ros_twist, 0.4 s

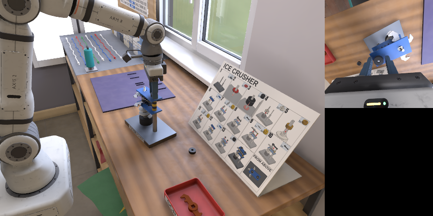R 514 63 196, 1 0 -100, 13 99 0, 35. Camera 266 -694 643, 29 79 -54, 94 -35 0

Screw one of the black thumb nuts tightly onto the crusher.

twist: {linear: {x: 0.001, y: -0.001, z: 0.000}, angular: {x: 0.00, y: 0.00, z: 0.01}}
gripper: {position: 0.000}
